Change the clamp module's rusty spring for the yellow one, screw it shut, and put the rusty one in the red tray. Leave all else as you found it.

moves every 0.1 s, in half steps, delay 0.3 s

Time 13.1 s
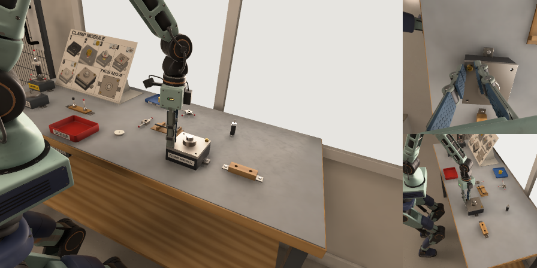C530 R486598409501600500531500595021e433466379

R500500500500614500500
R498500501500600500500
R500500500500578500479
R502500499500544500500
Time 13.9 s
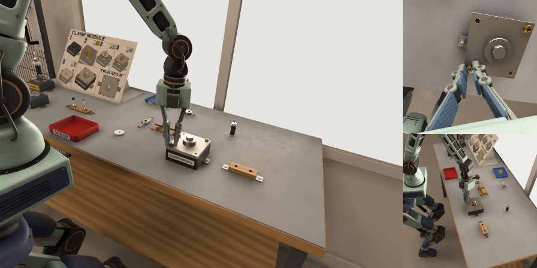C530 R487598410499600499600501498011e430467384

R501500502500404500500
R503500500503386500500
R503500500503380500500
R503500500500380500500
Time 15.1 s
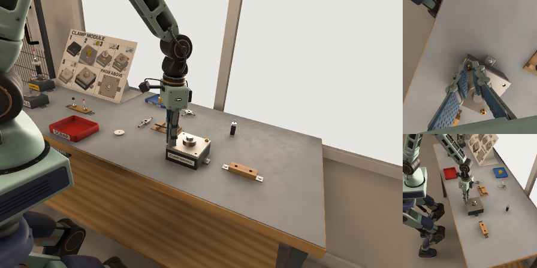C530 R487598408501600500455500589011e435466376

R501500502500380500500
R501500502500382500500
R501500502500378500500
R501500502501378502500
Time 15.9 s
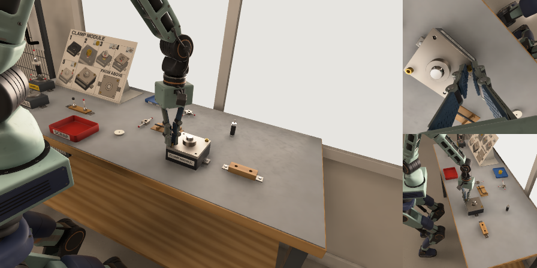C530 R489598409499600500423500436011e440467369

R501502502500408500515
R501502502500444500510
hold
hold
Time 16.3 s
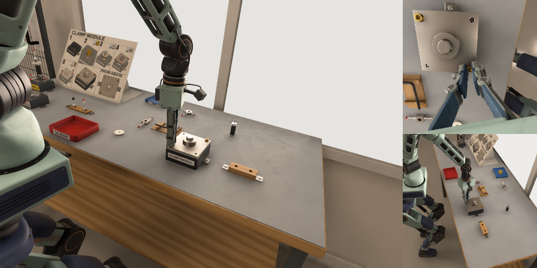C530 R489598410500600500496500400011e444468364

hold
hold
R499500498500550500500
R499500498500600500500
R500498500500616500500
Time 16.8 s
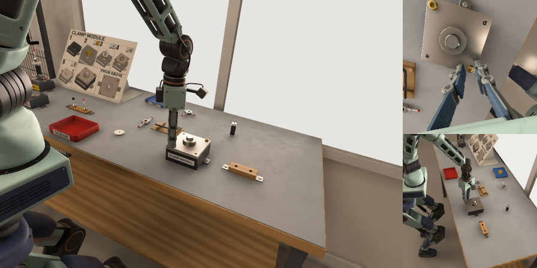C530 R489598410500600500512500401021e445468362

R500498500500620500500
R500500500500620500500
R500500500500618500500
R500500500500618500500
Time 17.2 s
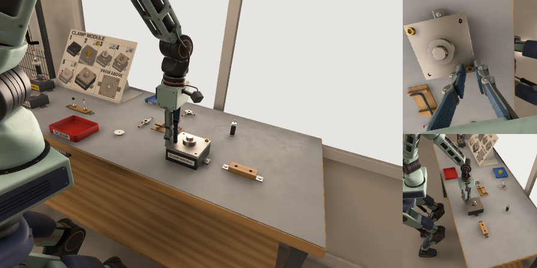C530 R489598409500600500455500411021e442467366

R500500500500620500500
R498500501500618500500
R498500501500618500500
R500500500500618500500
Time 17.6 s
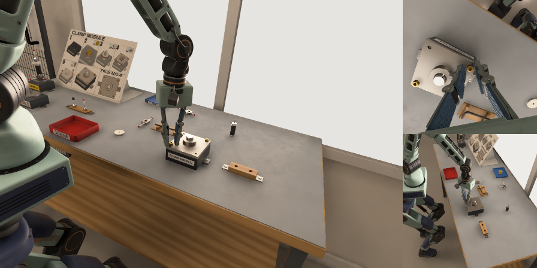C530 R488598408500600501402500480021e439466370

R500502500500618500500
R500500500500618500500
R500500500500618500500
R500498500500620500500
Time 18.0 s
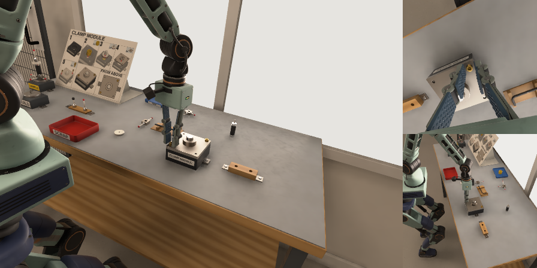C530 R487598408501600501424500564021e436466374

R500500500500620500500
R500500500500620500500
R500500500500618500500
R500500500500616500500e493502510
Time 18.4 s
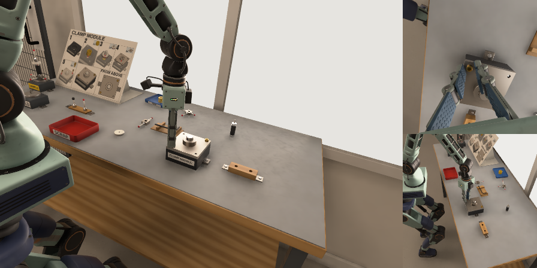C530 R486598408501600500503500600021e434466378

R499500498500616500500
R500500497500618500500
R500500500500616500500
R500500500500600500500
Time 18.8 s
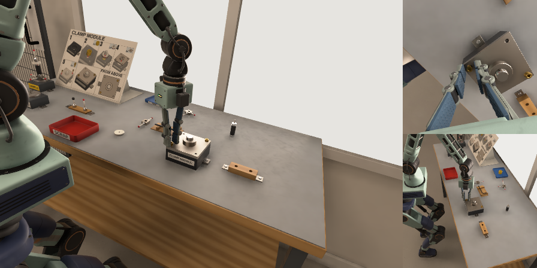C530 R486598410500600499580500560021e432466381

R500500500500580500479
R500500500500544500500
hold
R500500500500502500500
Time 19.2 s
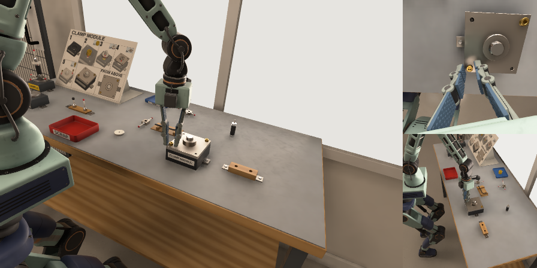C530 R487598410500600499598500480021e429467385

R500500500500492500500
R500500500500450500500
R500500500500404500500
R500500500500384500500
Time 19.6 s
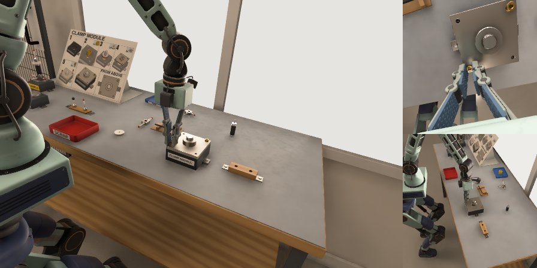C530 R487598410499600500592500461011e429467386

R497500500500382500500
R497500500500384500500
R499500498500382500500
R499500498500382500500
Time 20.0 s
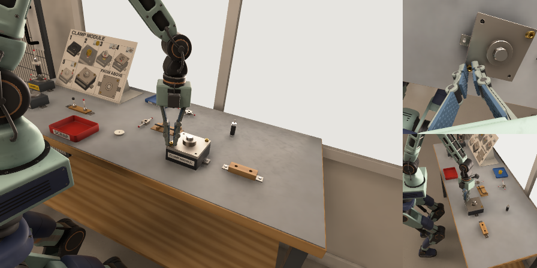C530 R486598410500600499598500520011e431467383

R499500498500380500500
R499500498498382501500
R499500498498382501500
R499500498498380501500
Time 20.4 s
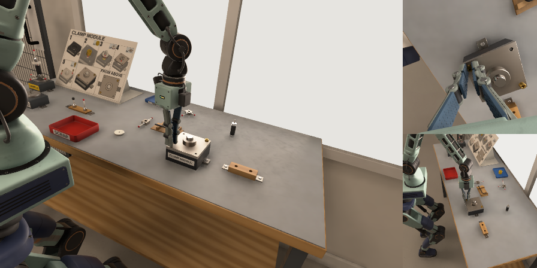C530 R486598409501600500546500589011e433466379

R499500498500382500500
R499500498500380500500
R500500500498380501500
R502500499498384501500
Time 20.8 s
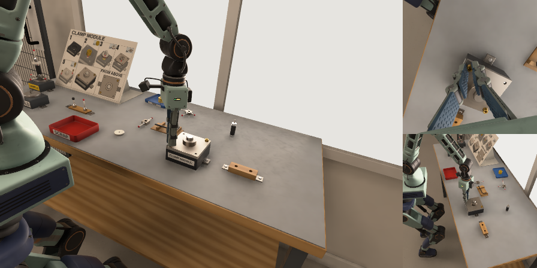C530 R487598408501600500460500592011e435466375

R500500497500382500500
R500500497500382500500e515500476
R499498498500384500500
R499498498500380500500
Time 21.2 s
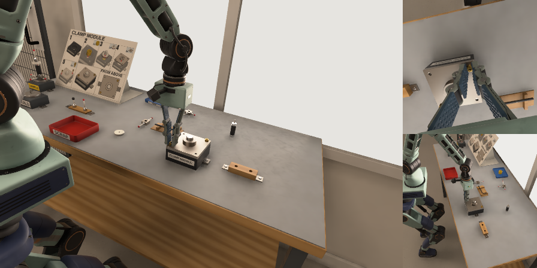C530 R488598408500600501403500525011e437466372

R499498498500380500500
R499498498500382500500
R499498498500386500500
R500498500500400500500
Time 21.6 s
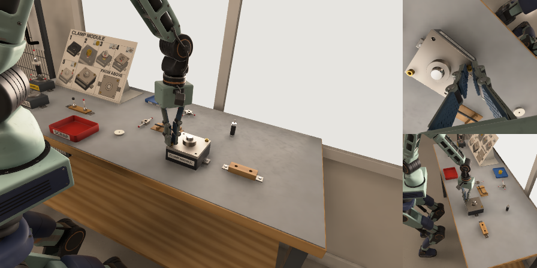C530 R489598409500600501420500440011e440467367

R500498500500420500514
R500498500500454500510
hold
hold
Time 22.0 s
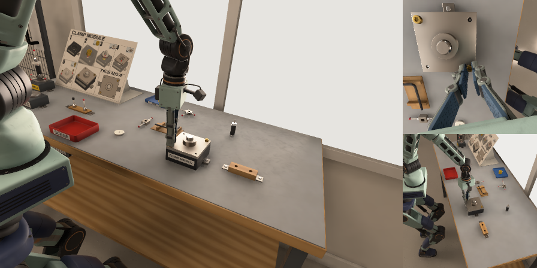C530 R488598410499600500499500400011e444468363

hold
hold
R500502500500550500500
R500502500500600500500
R500500500500616500500
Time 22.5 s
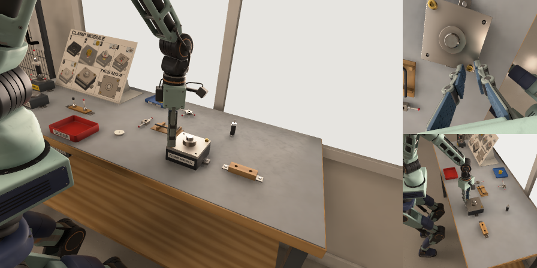C530 R488597410499600500512500401021e444468362

R499500498500618500500
R499500498500620500500
R500500500500620500500
R500500500498618501500
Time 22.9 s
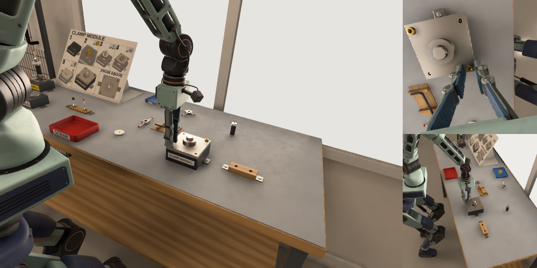C530 R489598409499600501455500411021e442467366

R500500500498616501500
R500500500500618500500
R500502500500618500500
R502502499500618500500
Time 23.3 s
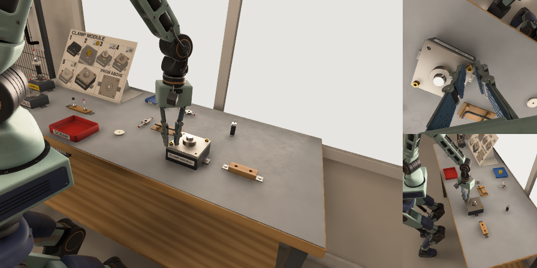C530 R488598408500600501402500480021e439466370

R502500499500618500500
R500500500500620500500
R500500500500620500500
R500500500500618500500
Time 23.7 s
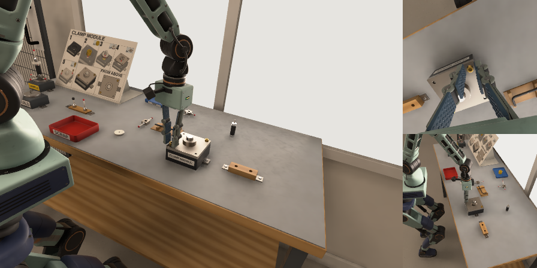C530 R487598407500600501423500564021e436466374

R500500500500618500500
R500500500500618500500e494502512
R500500500500616500500
R499500498500618500500
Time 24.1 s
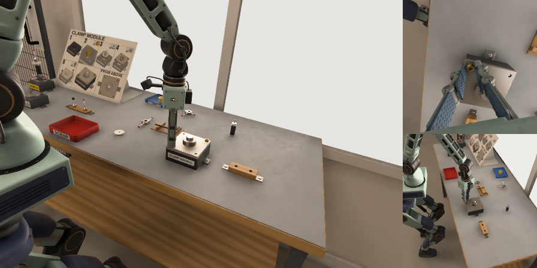C530 R486598408501600500503500600021e434466377

R498500501500620500500
R500500500500618500500
R500500500500616500500
R500500500500600500500
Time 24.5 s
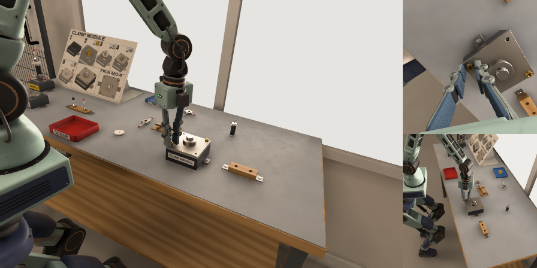C530 R486598409500600500580500560021e432466381

R500500500500578500479
R500500500500544500500
R500500500500514500500
hold
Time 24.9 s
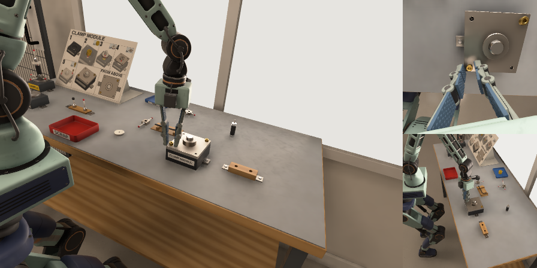C530 R487598410500600499598500480021e429467385

R500500500500490500500
R500500500500450500500
R500500500500406500500
R501500502500384500500
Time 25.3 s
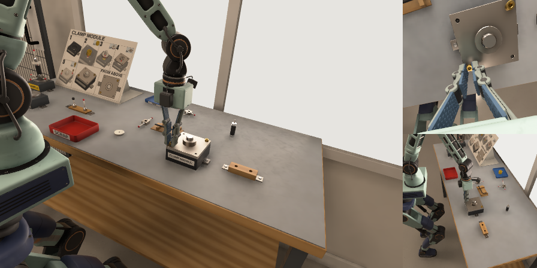C530 R487598410500600500592500460011e428467386

R500500500500382500500
R500500500500380500500
R498500501500382500500
R497500500500380500500
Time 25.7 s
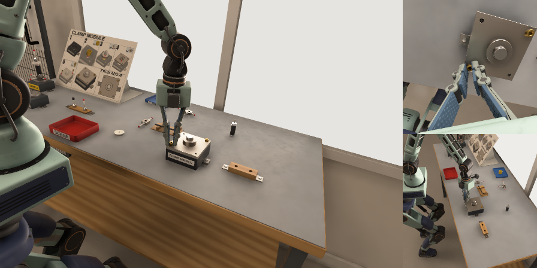C530 R486598409500600499595500530011e431466382

R497500500498382501500
R496500498498384501500
R496498498500382503500
R496498498500380503500
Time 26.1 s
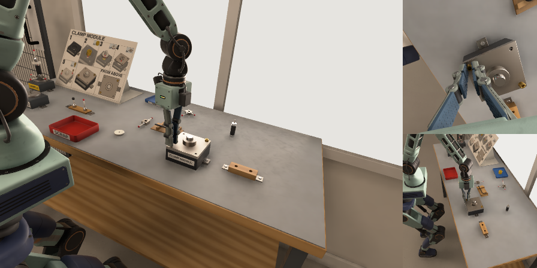C530 R486598409501600500545500589011e432466379

R498498497498382501500
R498500497500384500500
R498500497498384501500
R499500496498382501500
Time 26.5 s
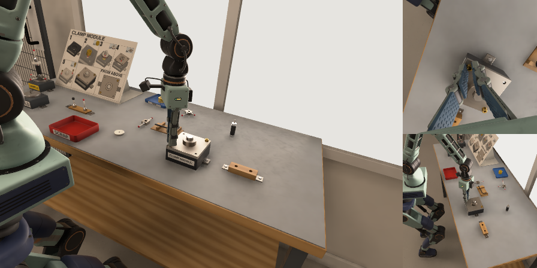C530 R487598408501600500448500586011e435466375

R499500496498380501500e515502476
R499500496500382500500
R500500497500382500500
R502500496500382500500
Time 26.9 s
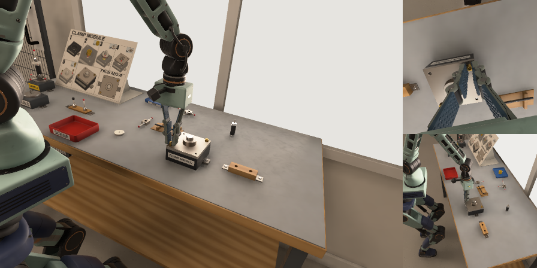C530 R488597408500600501401500513011e438466371

R502500496499380498500
R502500496499382498500
R502500496500386500500
R503502498500400500500
